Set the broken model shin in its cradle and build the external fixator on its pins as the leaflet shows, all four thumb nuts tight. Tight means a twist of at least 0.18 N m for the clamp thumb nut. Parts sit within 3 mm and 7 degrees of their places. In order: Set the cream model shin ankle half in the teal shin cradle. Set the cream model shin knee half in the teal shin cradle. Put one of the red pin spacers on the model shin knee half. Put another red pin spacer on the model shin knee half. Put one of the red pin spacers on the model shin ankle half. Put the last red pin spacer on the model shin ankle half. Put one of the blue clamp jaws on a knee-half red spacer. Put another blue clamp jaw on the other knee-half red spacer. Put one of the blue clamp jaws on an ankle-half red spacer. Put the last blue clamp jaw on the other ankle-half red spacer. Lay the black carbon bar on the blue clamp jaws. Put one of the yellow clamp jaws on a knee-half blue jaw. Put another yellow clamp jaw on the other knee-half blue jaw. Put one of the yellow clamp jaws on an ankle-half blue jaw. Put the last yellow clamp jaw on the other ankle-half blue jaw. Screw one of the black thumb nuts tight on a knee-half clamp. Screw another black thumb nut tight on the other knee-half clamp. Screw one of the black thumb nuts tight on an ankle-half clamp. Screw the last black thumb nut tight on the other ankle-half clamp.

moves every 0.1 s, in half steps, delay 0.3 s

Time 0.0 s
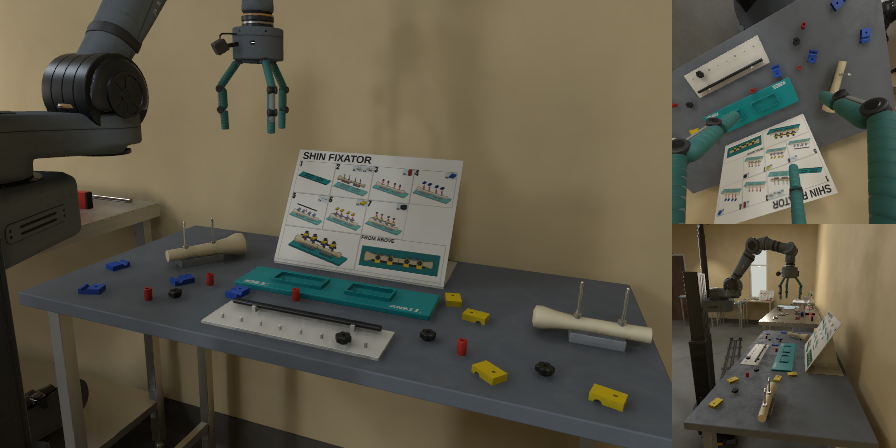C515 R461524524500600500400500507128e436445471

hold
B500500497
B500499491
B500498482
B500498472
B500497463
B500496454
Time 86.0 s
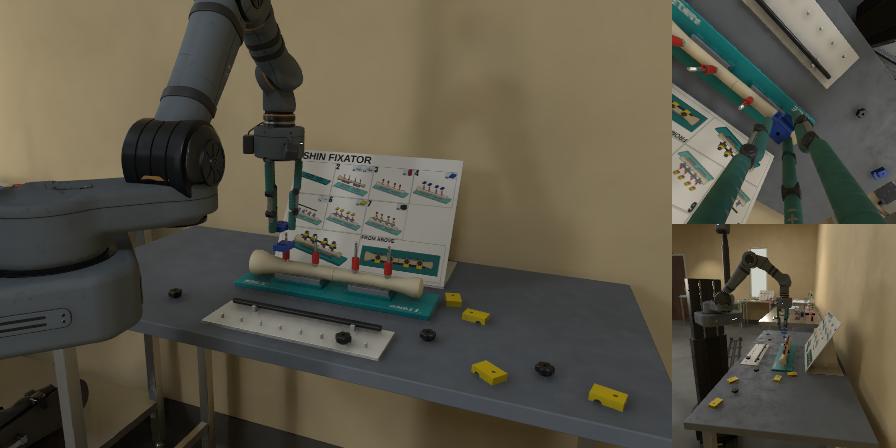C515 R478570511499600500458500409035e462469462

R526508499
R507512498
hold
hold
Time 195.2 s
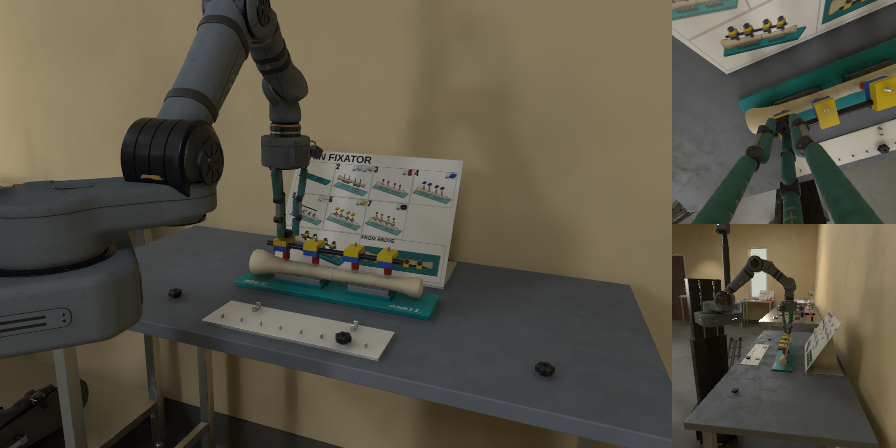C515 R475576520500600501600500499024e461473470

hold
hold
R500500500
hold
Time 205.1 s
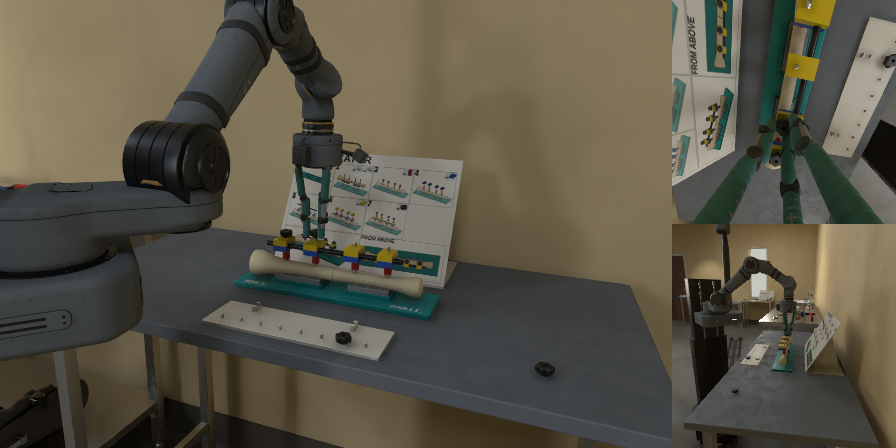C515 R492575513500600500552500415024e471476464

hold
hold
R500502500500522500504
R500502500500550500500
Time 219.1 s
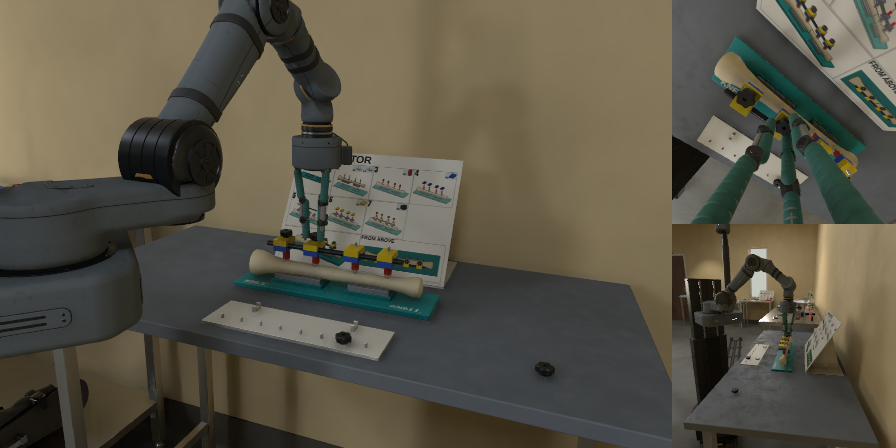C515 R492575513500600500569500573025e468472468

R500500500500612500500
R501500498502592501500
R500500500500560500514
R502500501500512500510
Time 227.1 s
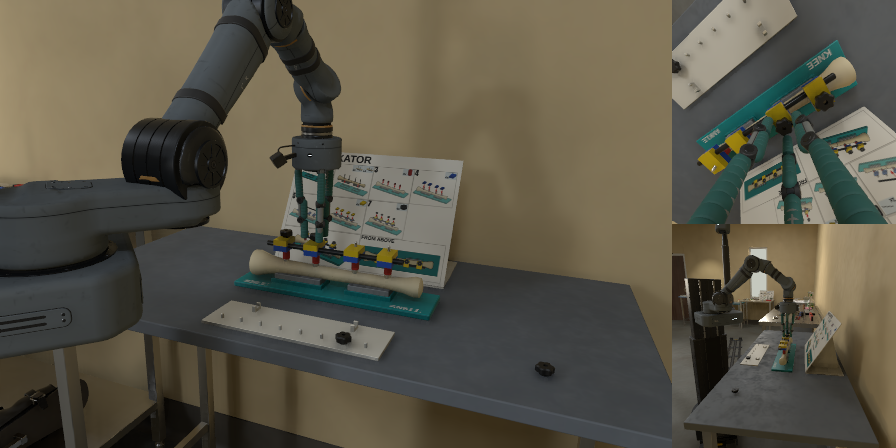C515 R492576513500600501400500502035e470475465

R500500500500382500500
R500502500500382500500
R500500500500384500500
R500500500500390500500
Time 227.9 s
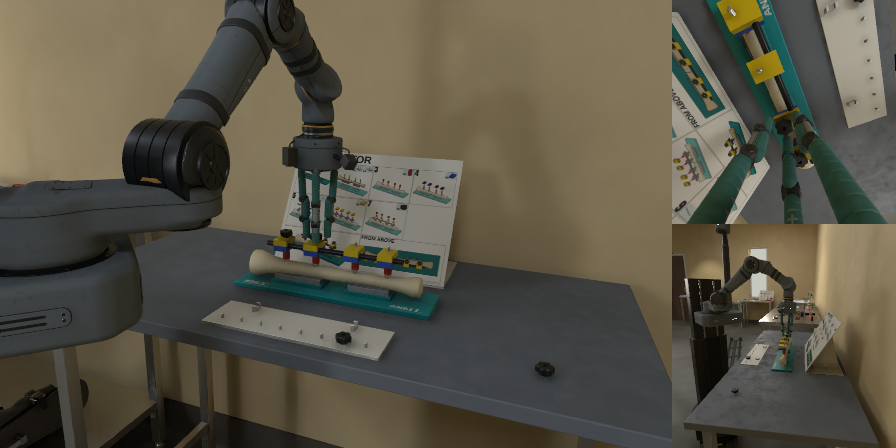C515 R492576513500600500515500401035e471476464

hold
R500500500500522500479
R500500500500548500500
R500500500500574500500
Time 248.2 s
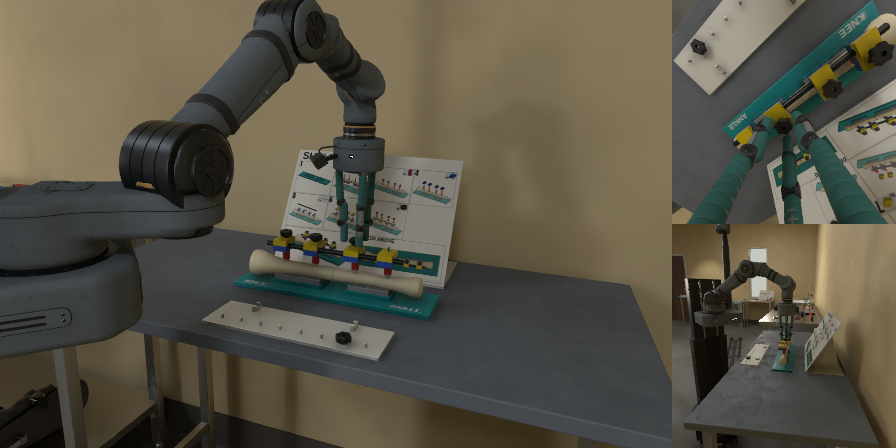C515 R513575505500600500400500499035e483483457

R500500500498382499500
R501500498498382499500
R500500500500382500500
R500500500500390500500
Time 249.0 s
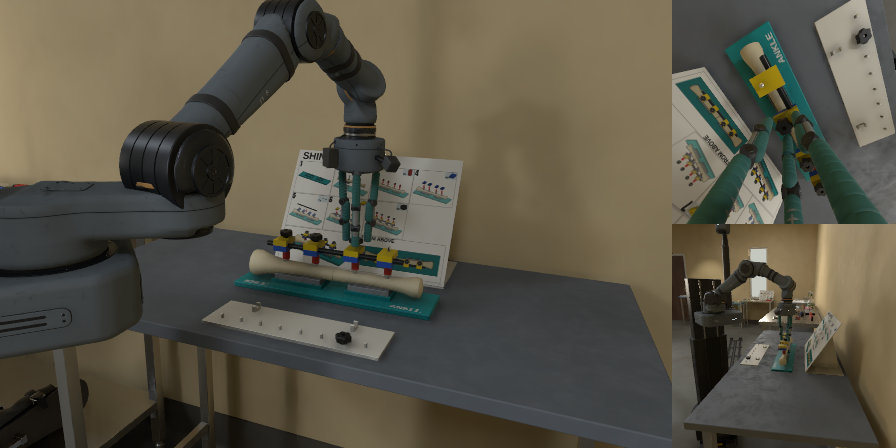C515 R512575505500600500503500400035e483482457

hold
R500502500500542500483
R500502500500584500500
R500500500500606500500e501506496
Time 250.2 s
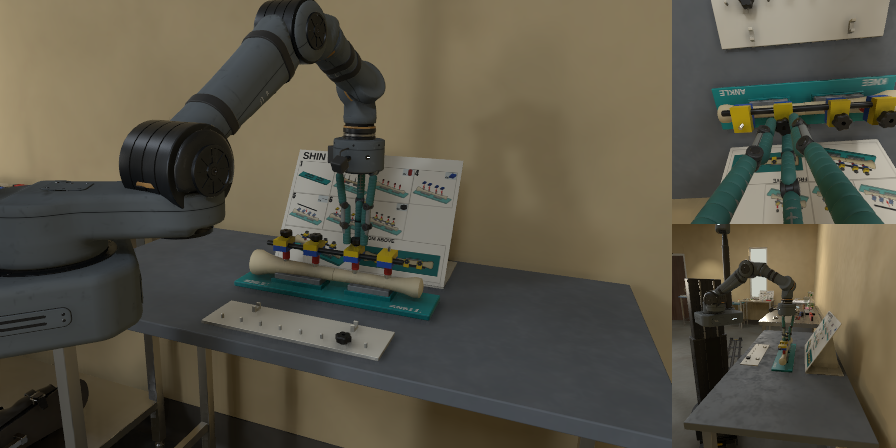C515 R512575505500600500400500493024e483482458

R500500500500618500500
R500500500500618500500
R500500500500618500500e501504496
R500500500500618500500
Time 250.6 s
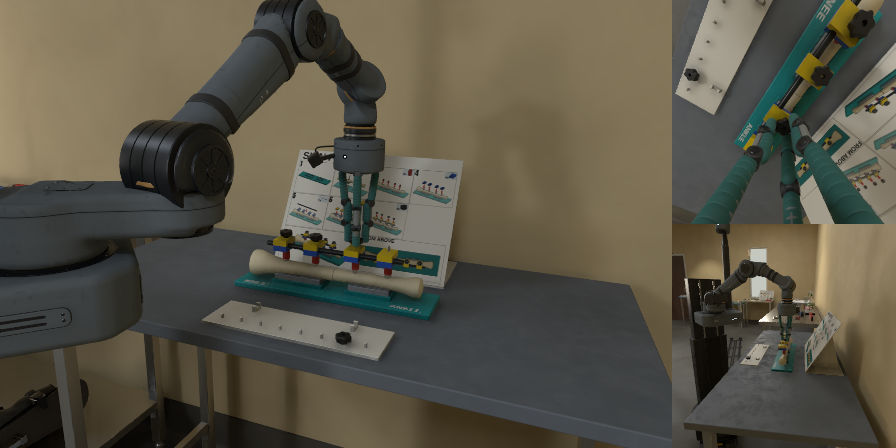C515 R512575505500600500433500574024e483482458

R500500500502618501500
R500500500500618500500
R500500500500620500500
R500500500500618500500
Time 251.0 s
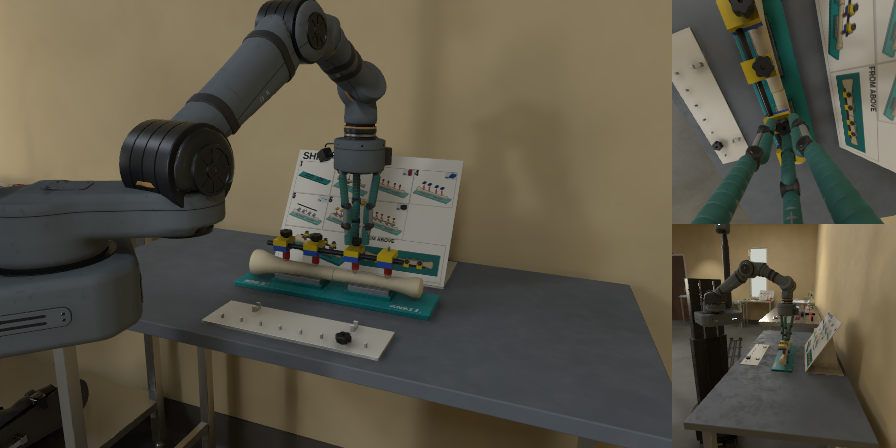C515 R513575505500600500515500599024e483482458

R498500499500618500500
R500500500500618500500
R500500500500618500500
R498500499500618500500e499502497
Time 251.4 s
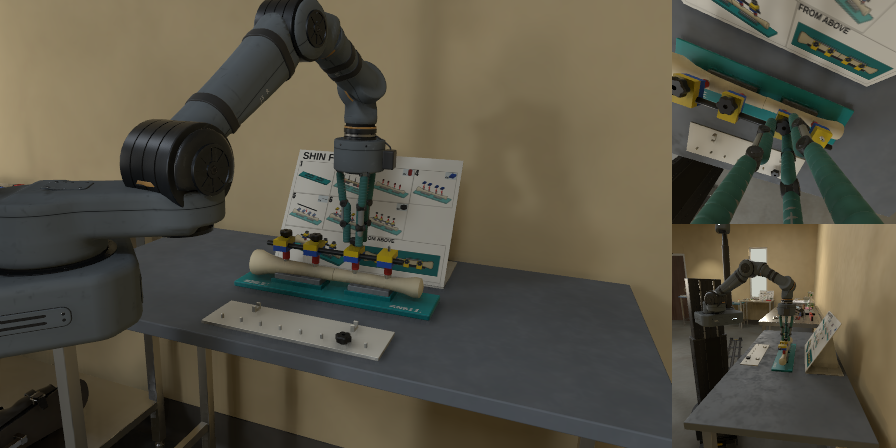C515 R513575505500600500587500549024e483481458

R498500499500614500500
R501500498500592500500
R500500500498560499515
R500500500498510499511
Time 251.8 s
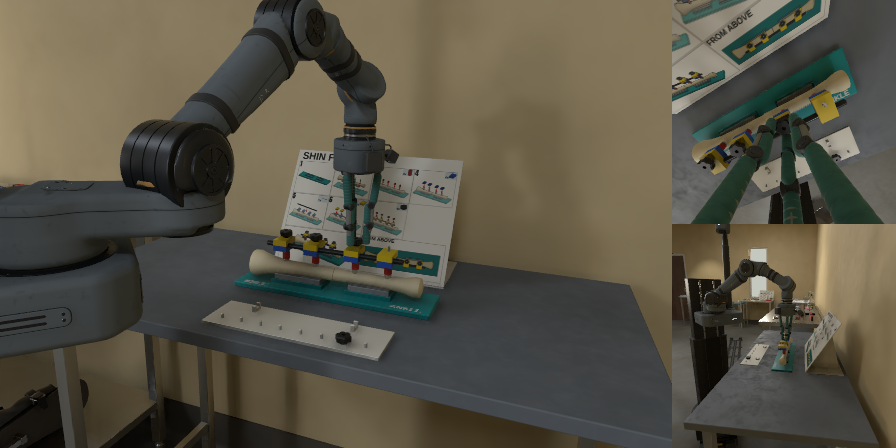C515 R512575505500600501593500464024e483481457

R500500500500462500500
R500500500500422500500
R500500500500396500500
R499500502500384500500
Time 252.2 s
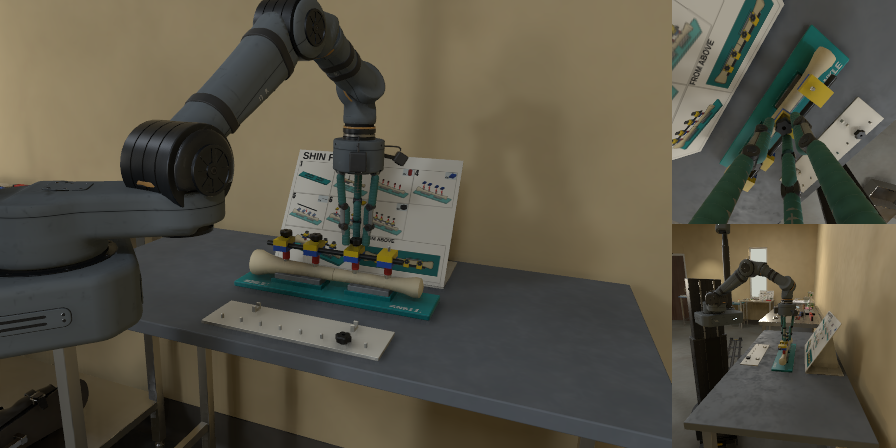C515 R513575505500600500588500453035e483481458

R500498500500380500500
R500498500500380500500
R500500500500382500500
R500502500500382500500
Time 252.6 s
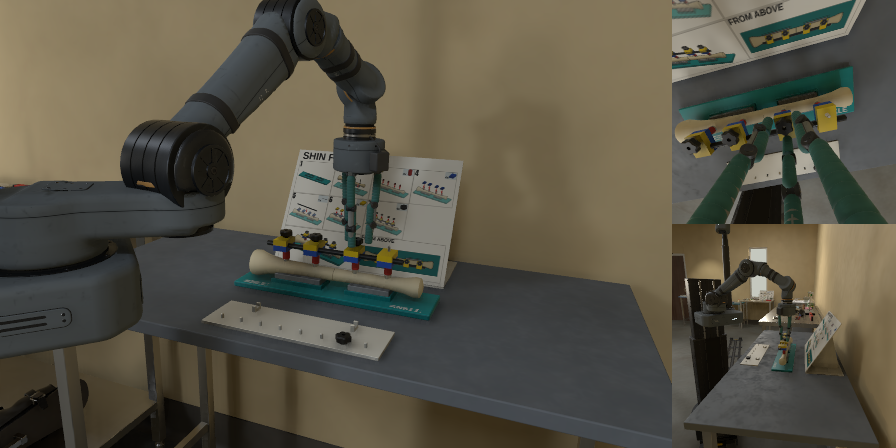C515 R512575505500600500594500534035e483481458

R500500500500382500500e503508497
R500500500500384500500
R503500499500382500500
R500502500500382500500
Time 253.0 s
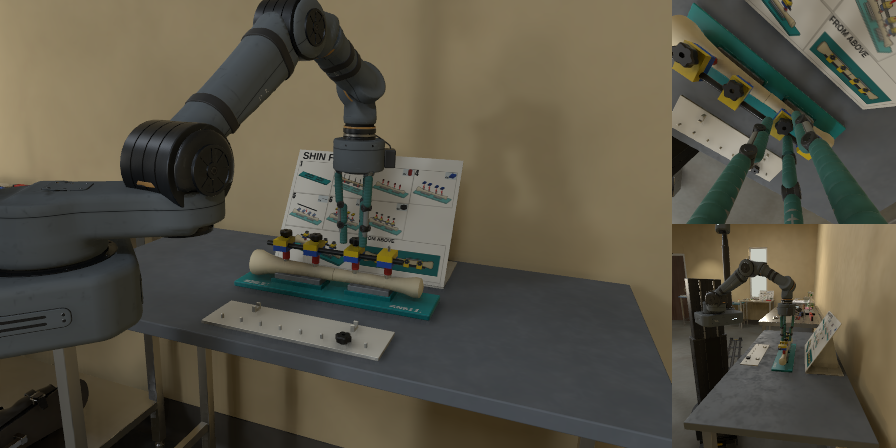C515 R512575505500600500532500595035e483482458

R500500500500382500500
R500500500500382500500
R500500500500382500500
R500500500500382500500
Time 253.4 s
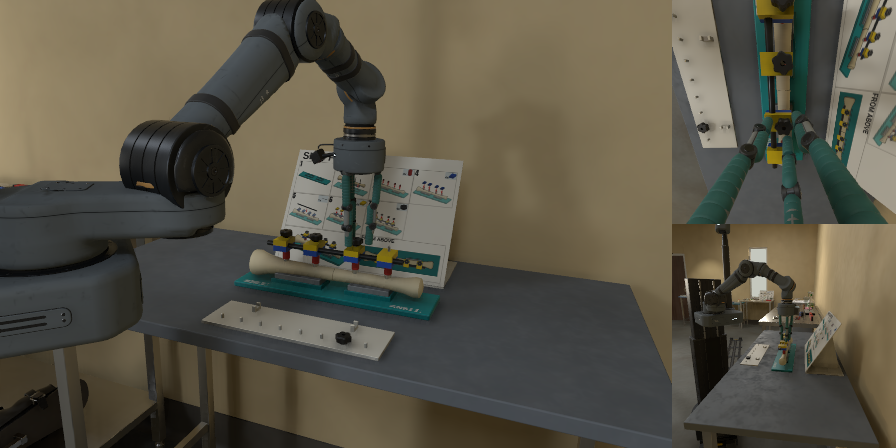C515 R512575505500600500446500584035e483482457

R500500500498380499500
R500500500498382499500
R499500502500384500500
R500500500500382500500
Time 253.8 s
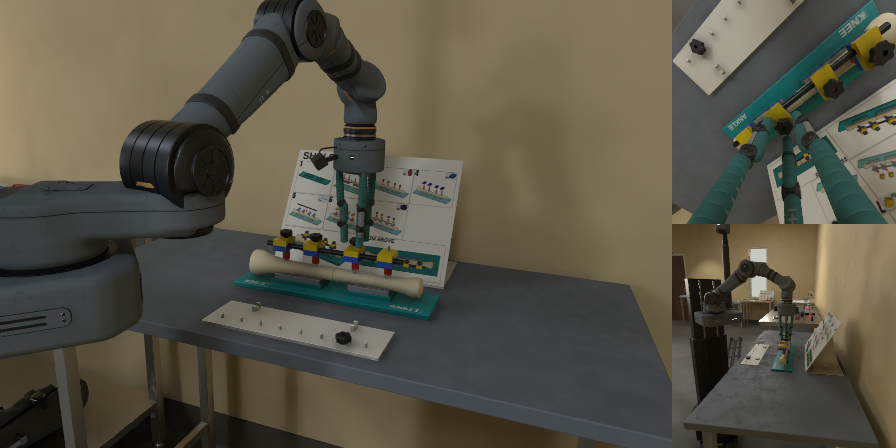C515 R512575505500600500401500510035e483482457

R501500498500382500500e504508499
R500500500500382500500
R500500500500384500500
R500500500498390499500
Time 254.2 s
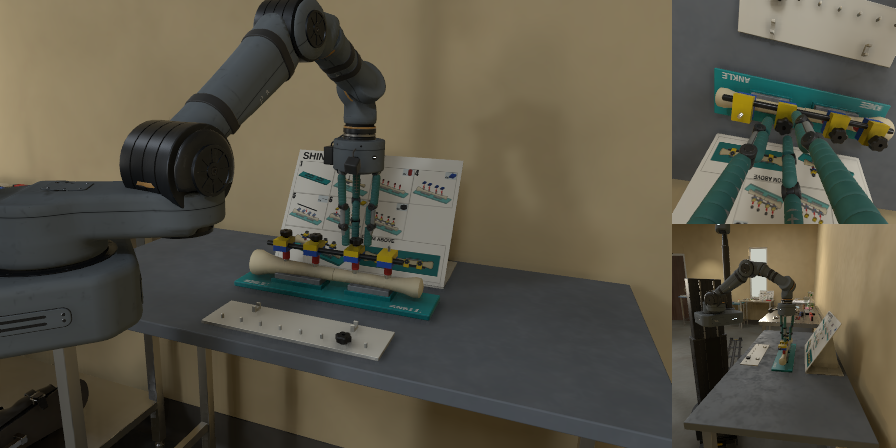C515 R512575505500600500430500429035e483482457

R500500500498404499500
R500500500500442500500
R501500498500480500500
hold
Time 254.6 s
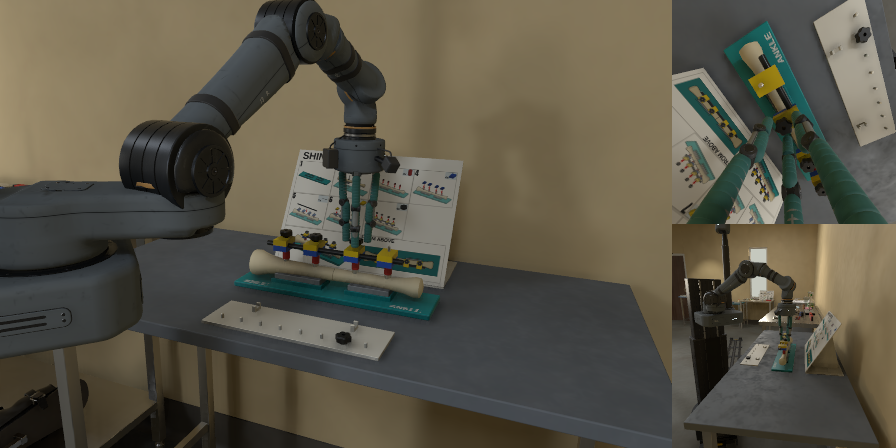C515 R512575505500600500503500400035e483482458

hold
R499500502500542500483
R499500502500584500500
R500500500500606500500
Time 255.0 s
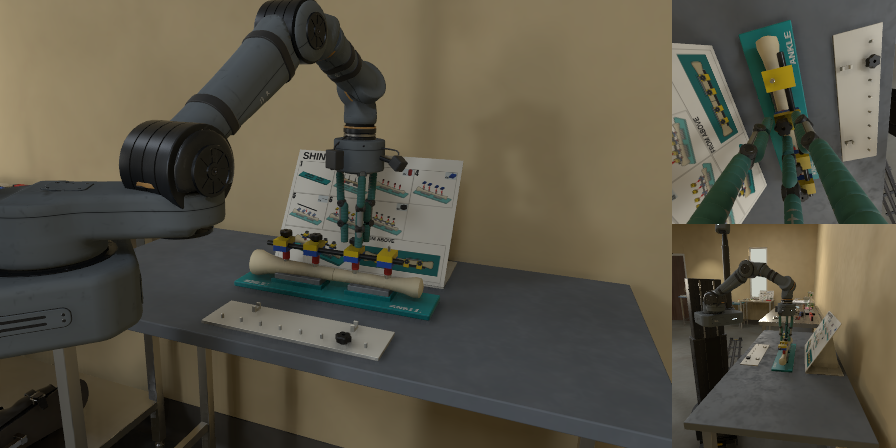C515 R512575505500600500512500401035e483482457

R500500500500616500500
R500500500500618500500e501504496
R500500500500618500500
R500500500500618500500
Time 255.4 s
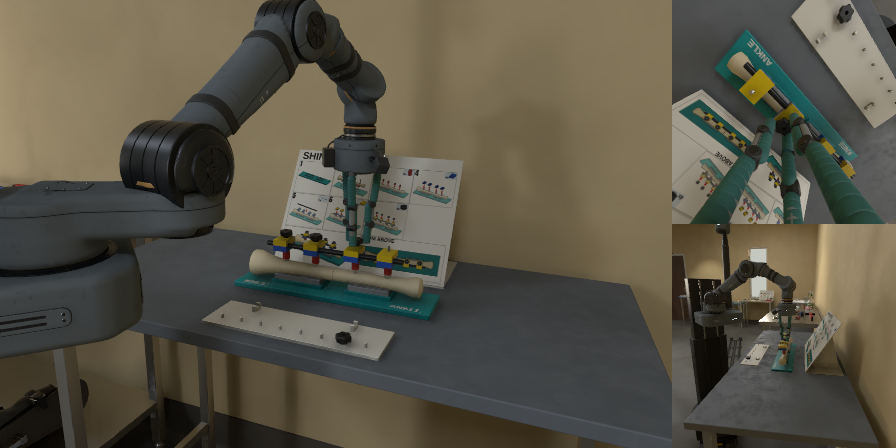C515 R512575505500600500442500418026e483482458

R500500500500618500490
R500500500500620500500
R500500500500618500500
R500500500500618500500
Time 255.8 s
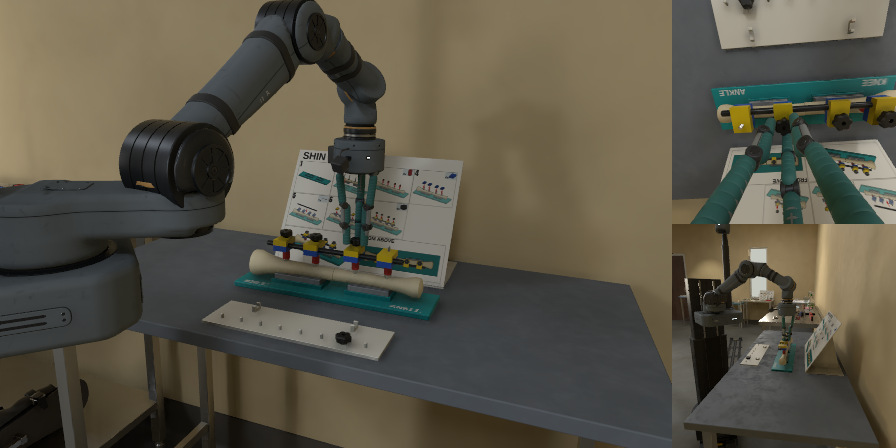C515 R512575505500600500400500494025e483482458

R500500500500618500500
R500500500500618500500e499502496
R500500500500620500500
R500500500500618500500
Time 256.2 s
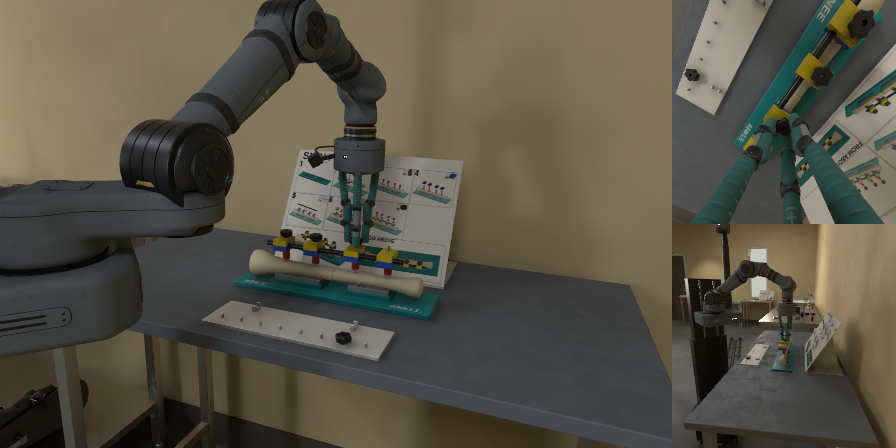C515 R512575505500600500433500574025e483482458

R500500500500618500500
R500500500500620500500
R500500500500618500500
R500500500500618500500e501502498
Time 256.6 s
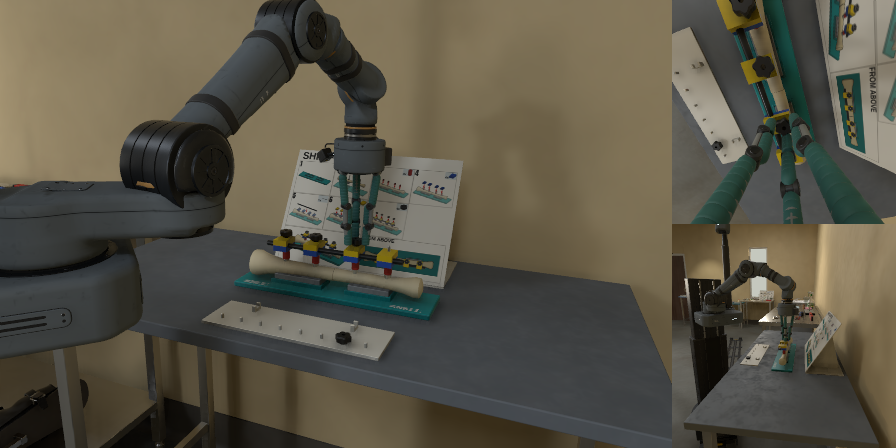C515 R512575505500600500516500599025e483482458

R500500500500618500500
R500500500500618500500
R500500500498618499500
R500500500500620500500
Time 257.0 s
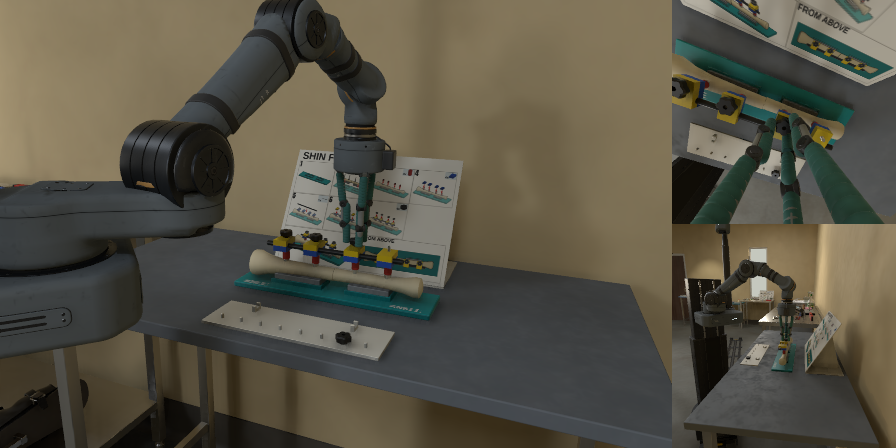C515 R512575505500600500587500549025e483482458

R500500500500614500500
R500500500500590500500
R500500500500560500515
R501500498500512500510
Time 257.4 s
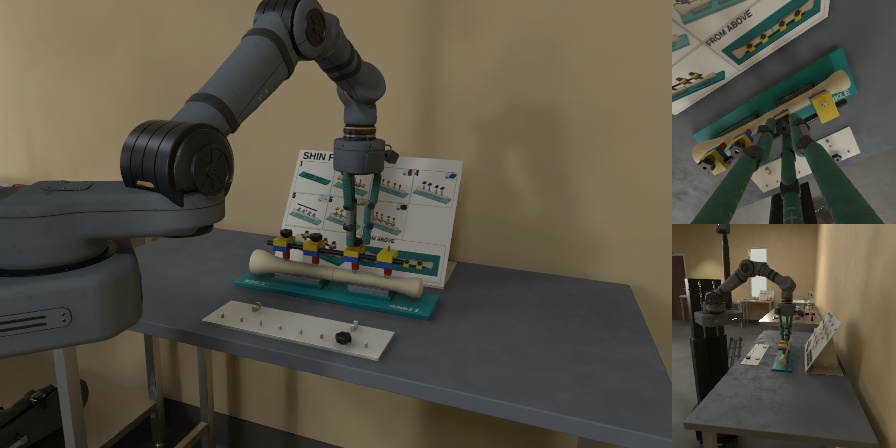C515 R512575505500600501593500464025e483481458

R501500498500464500500
R500500500500422500500e503508497
R499500502500396500500
R498500499500384500500
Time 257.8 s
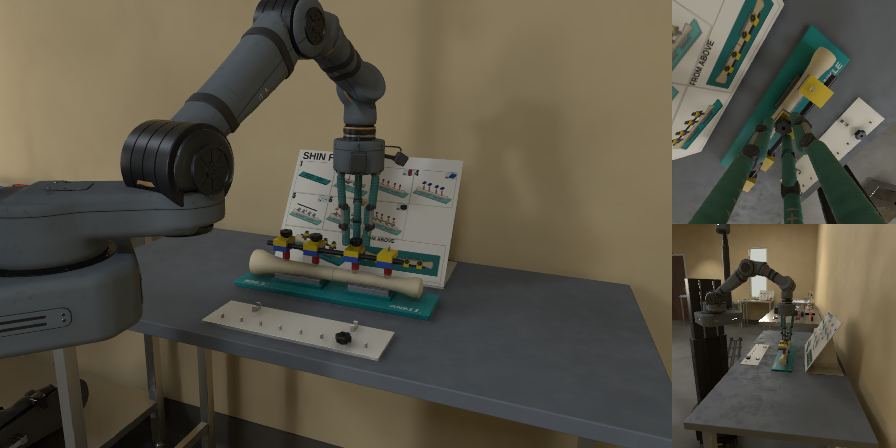C515 R513575505500600500588500453035e483481458

R500500500500380500500
R500500500500380500500
R500500500500382500500
R500500500500382500500
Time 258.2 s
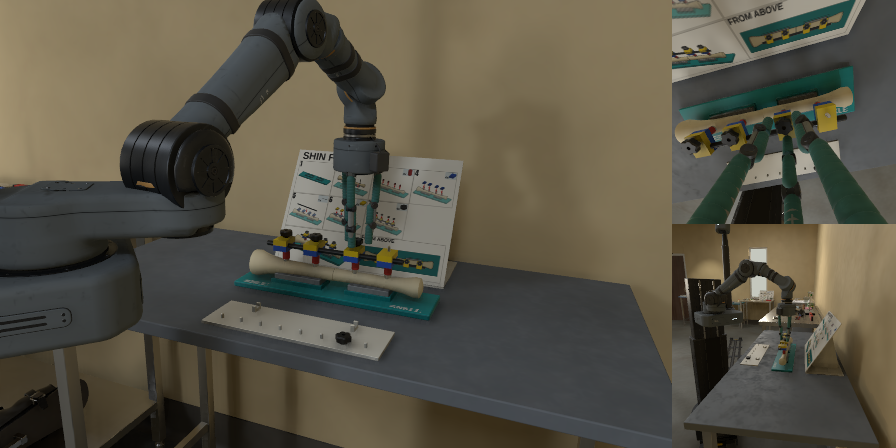C515 R512575505500600500594500534035e483482458

R500500500500382500500
R502500501500382500500
R502500501500382500500
R500500500500382500500
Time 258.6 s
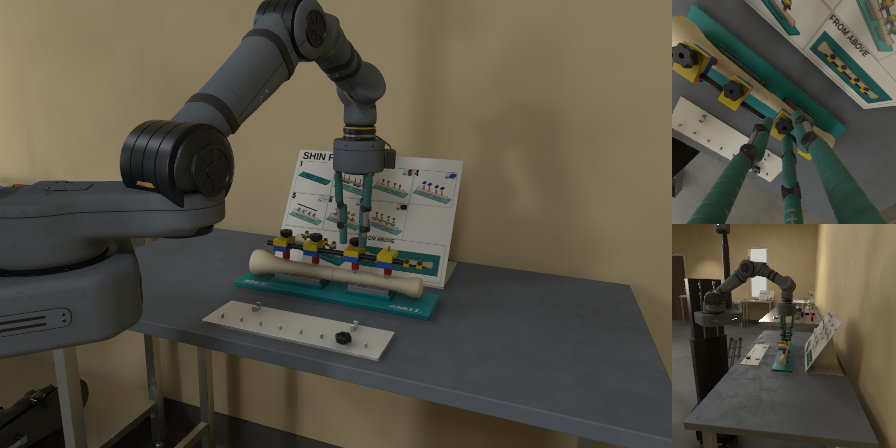C515 R512575505500600500532500595035e483482458

R500500500500382500500
R500500500500382500500e501506496
R500500500500382500500
R501500498500382500500
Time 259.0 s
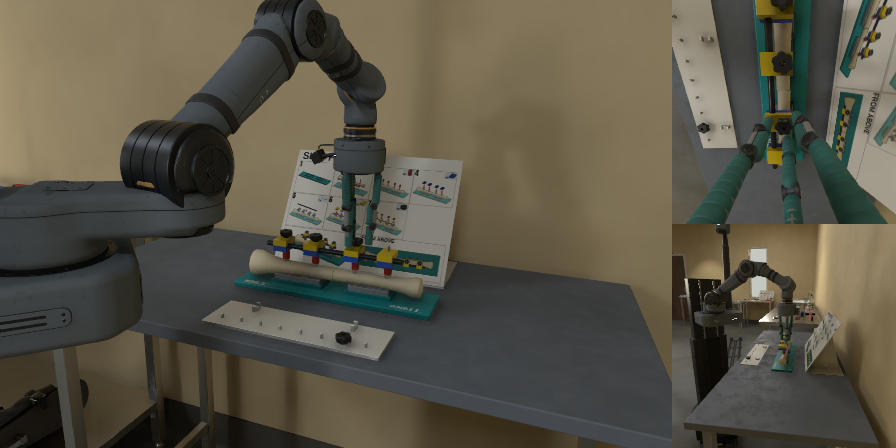C515 R512575505500600500446500584035e483482458

R500500500500382500500
R500500500500382500500
R500500500498382499500
R500500500498382499500
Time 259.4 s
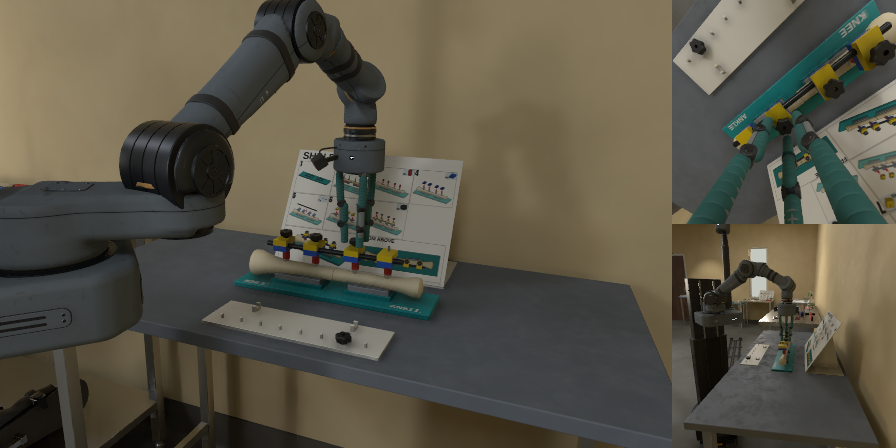C515 R513575505500600500401500511035e483482457

R497500501500382500500
R498502499500380500500
R500500500500384500500
R500500500500390500500
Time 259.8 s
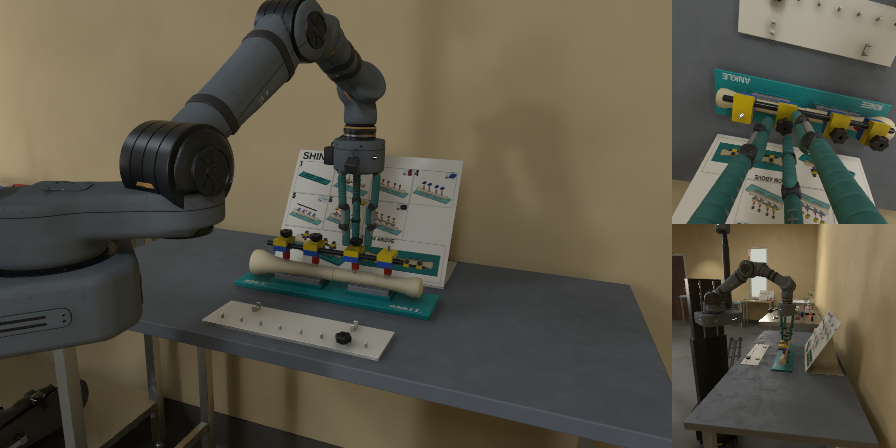C515 R512575505500600500429500429035e483482457

R500500500498404499500
R500500500498442499500
hold
hold
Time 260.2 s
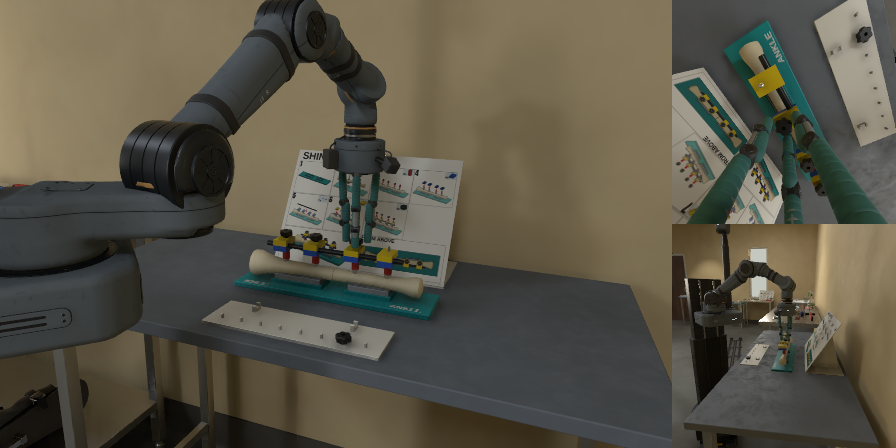C515 R512575505500600500509500400035e483482458

hold
R500500500500542500483e501506496
R500500500500584500500
R500500500500604500500
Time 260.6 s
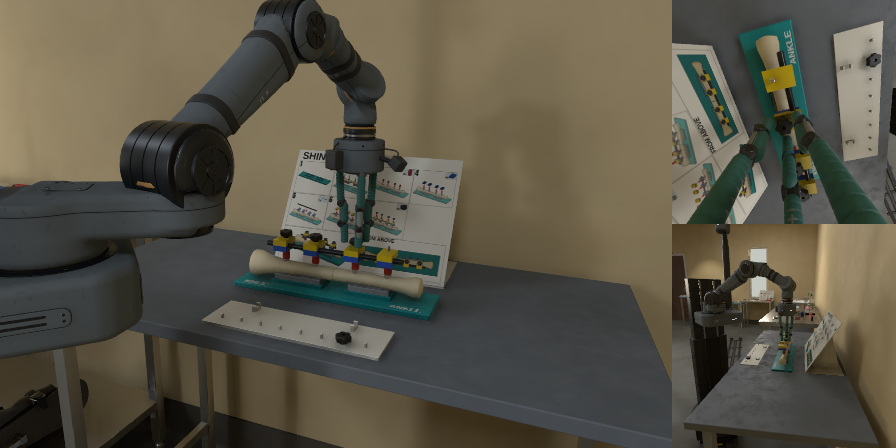C515 R512575505500600500512500401035e483482458

R500500500500612500500
R500500500500618500500
R500500500500618500500
R500500500500620500500
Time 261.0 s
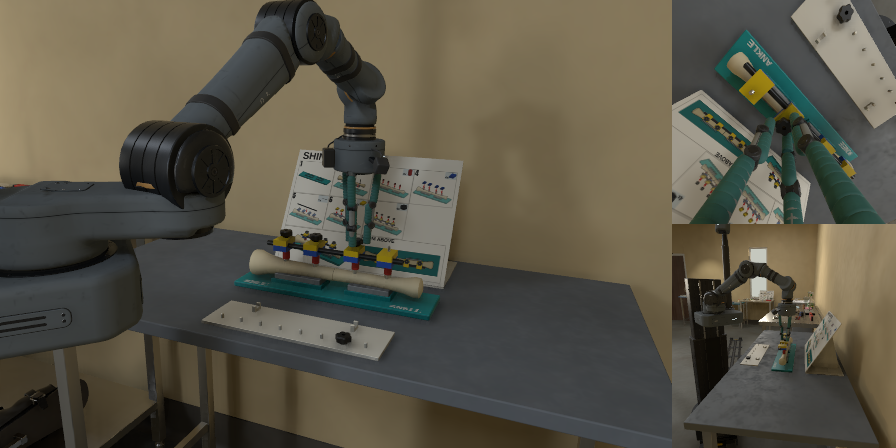C515 R512575505500600499442500418027e483483458

R500500500500618500500e501504496
R500500500500618500490
R500500500500618500500
R500500500501618498500
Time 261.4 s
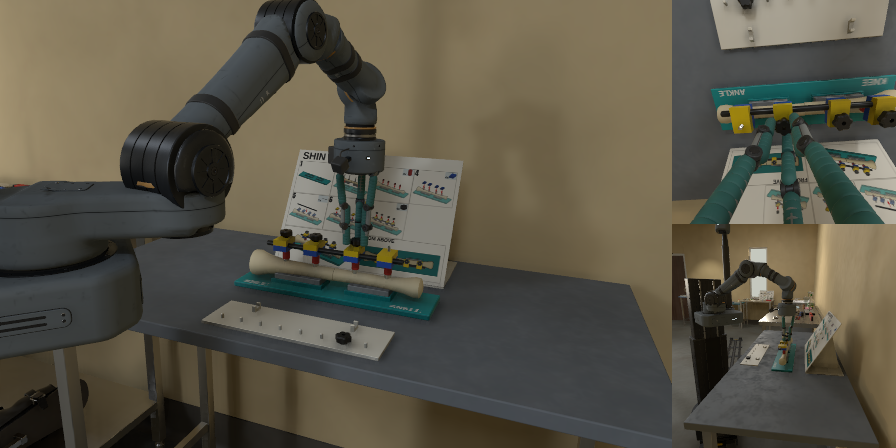C515 R512576505500600499400500494026e483483458

R500500500501618498500
R500500500500618500500
R500500500502618501500
R500500500500618500500
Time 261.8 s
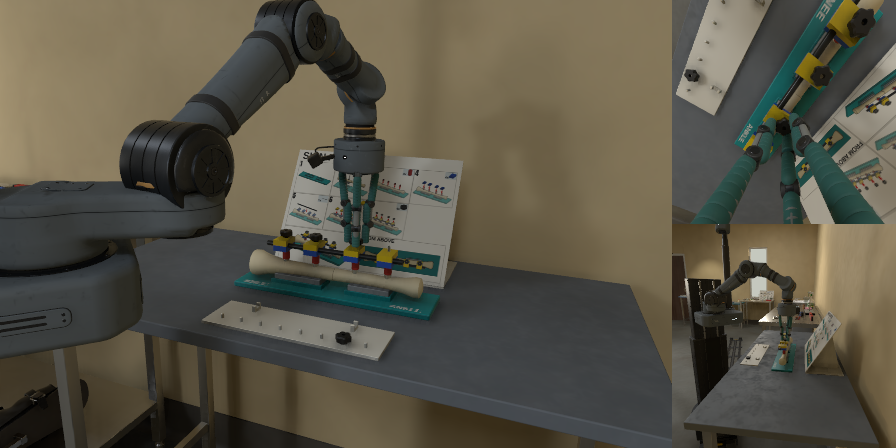C515 R512576505500600500433500574025e483482458

R500500500500618500500e501502498
R500500500500618500500
R501500498500620500500
R500500500500618500500
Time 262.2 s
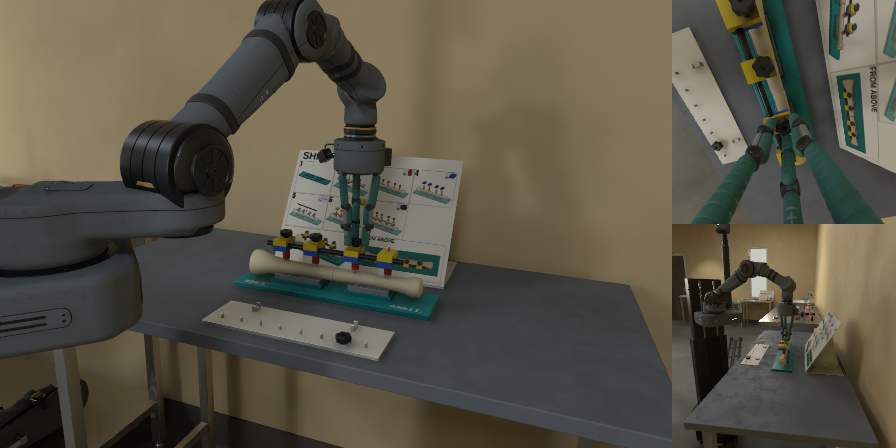C515 R512576505500600500516500599025e483482458

R500500500500616500500
R500500500500618500500
R500500500500618500500e501504498
R500500500500618500500
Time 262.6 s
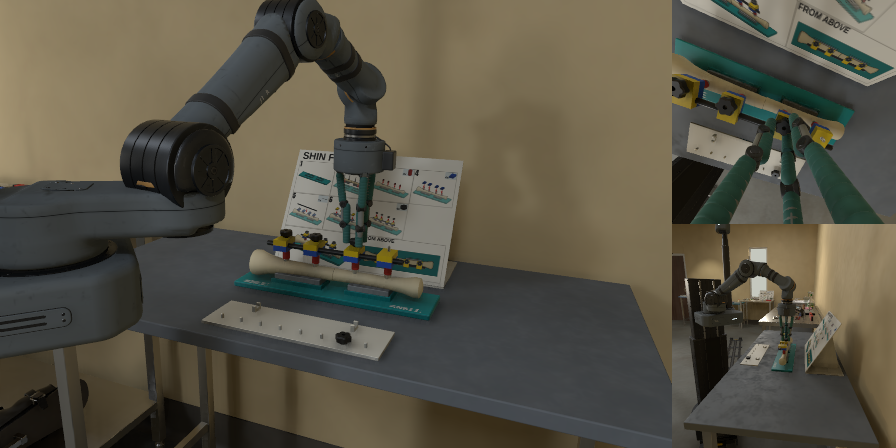C515 R512576505500600500587500550025e483482458

R500500500500614500500
R500500500498590499500
R500500500500560500514
R500500500500510500510
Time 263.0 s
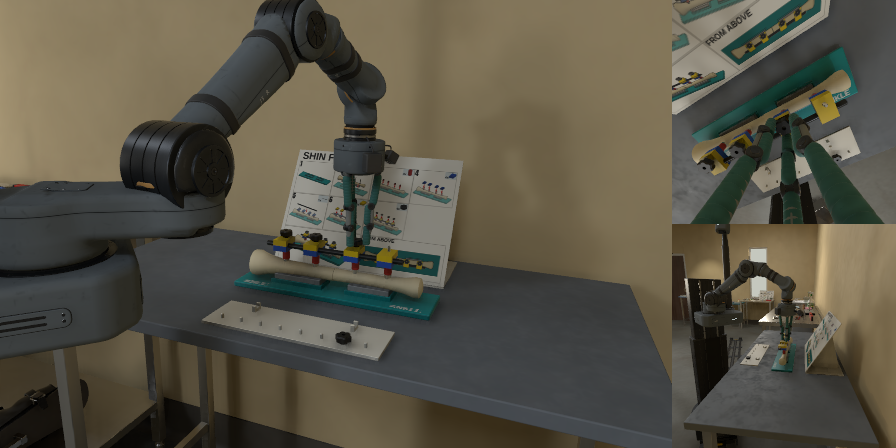C515 R512576505500600500594500465025e483482458

R500500500500464500500
R500500500498422499500
R498500499500394500500
R498500499500384500500
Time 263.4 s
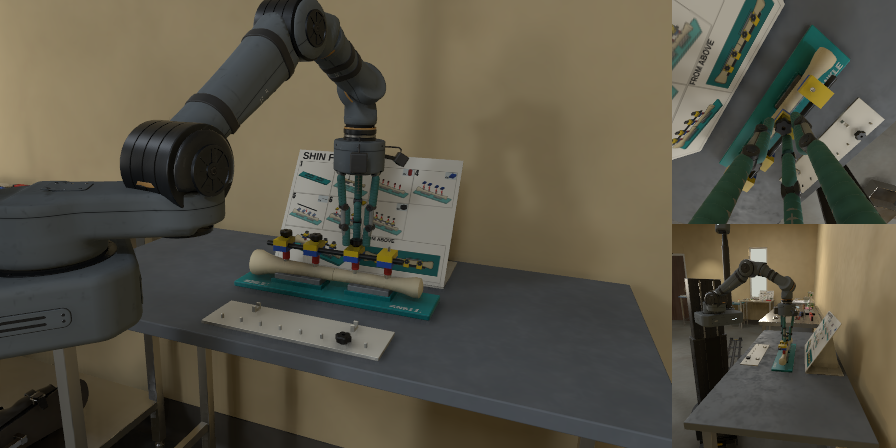C515 R513576505500600500588500453035e483482458

R500500500500382500500
R500500500500382500500
R500500500500382500500
R500500500500380500500
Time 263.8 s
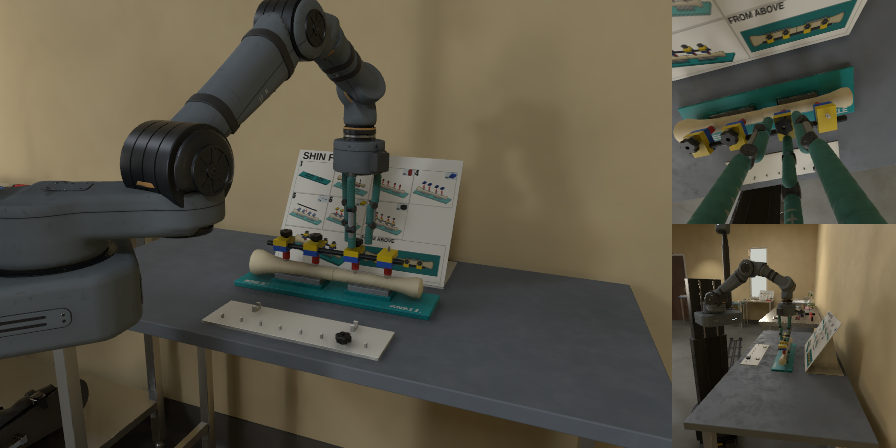C515 R512576505500600500594500534035e483481458

R500500500500380500500
R500500500500382500500e503508497
R500500500500384500500
R503500499500382500500
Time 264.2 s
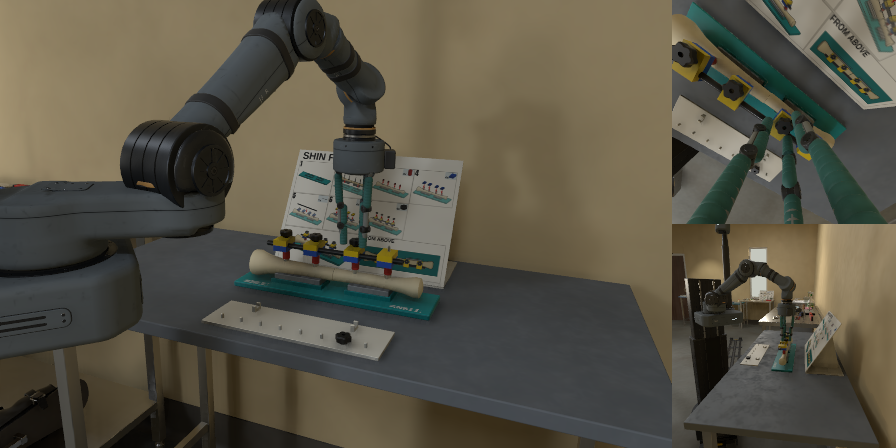C515 R512576505500600500531500595035e483481458

R500500500500382500500
R500500500500382500500
R500500500500382500500
R500500500500382500500
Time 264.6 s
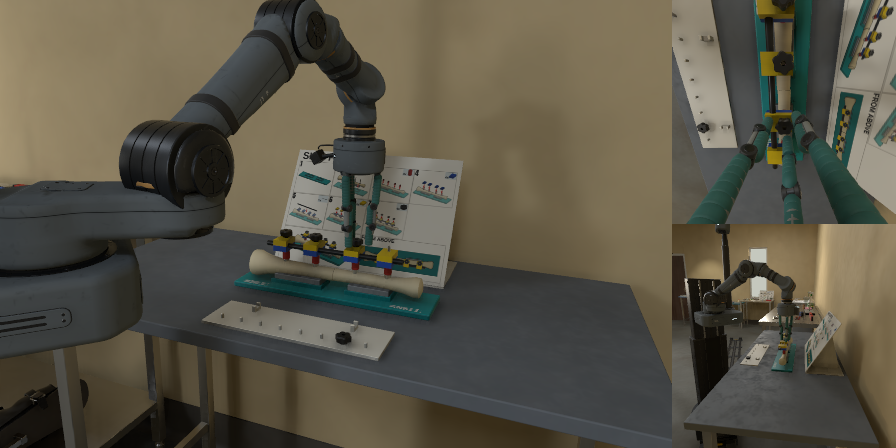C515 R512576505500600500446500584035e483482457

R500500500498382499500
R500500500498380499500
R500500500499382502500
R500500500499382502500
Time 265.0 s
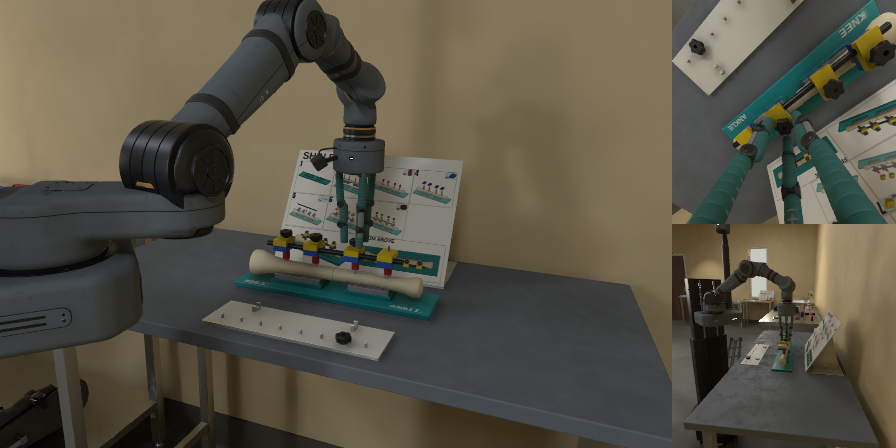C515 R512576505500600500401500511035e483482457

R500500500500382500500
R500500500500382500500e501504498
R500500500500384500500
R500502500500390500500
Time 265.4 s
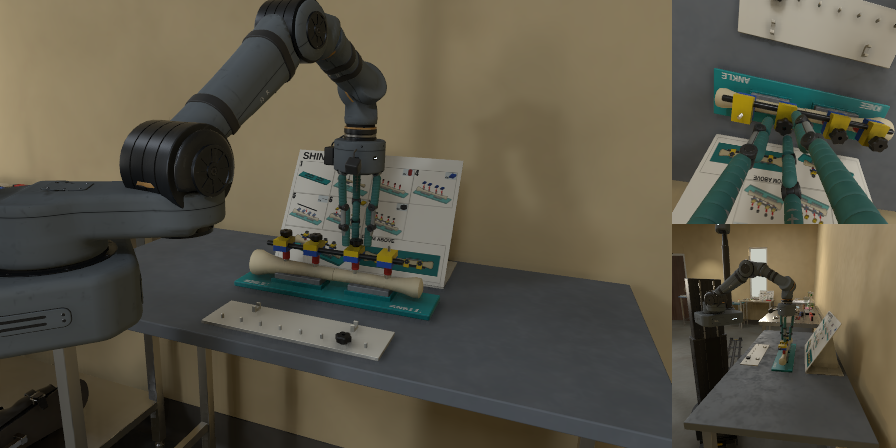C515 R512576505500600500430500429035e483482458

R502500501501404498500
R500500500500442500500
hold
R500500500500498500500
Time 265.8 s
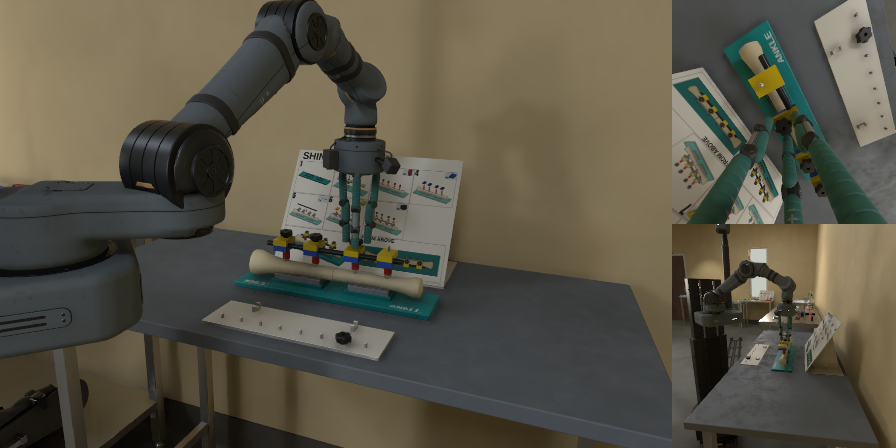C515 R513576505500600500504500400035e483482457

hold
R500500500500504500479
R500500500500524500500
R500500500500546500500
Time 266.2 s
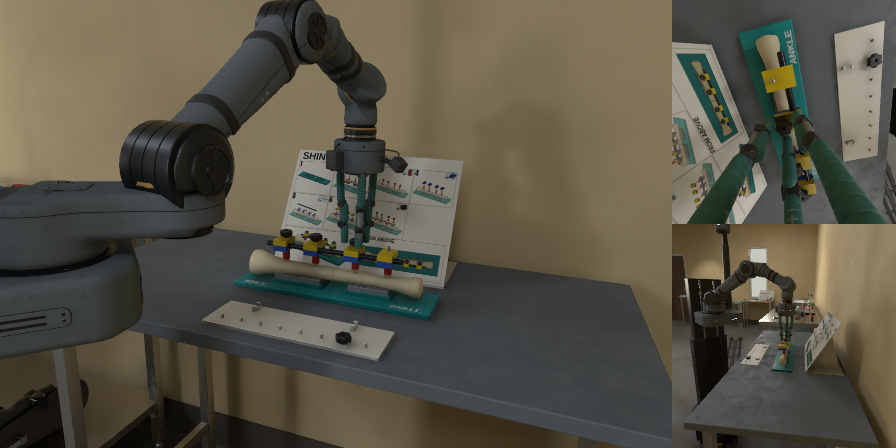C515 R512576505500600500513500401035e483482457

R500500500500572500500
R500500500500592500500
R500500500500602500500e501504498
R500500500500604500500
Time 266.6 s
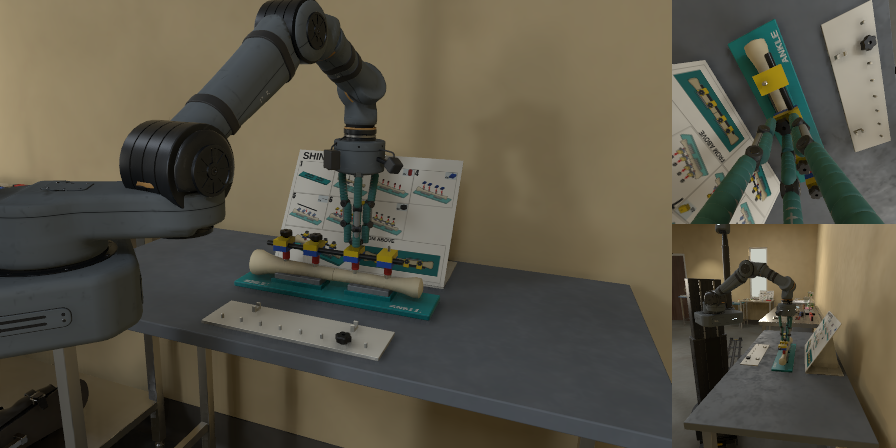C515 R512576505500600500479500402025e483482458

R500500500500604500500
R500500500500602500500
R500500500500602500500
R500500500500604500500
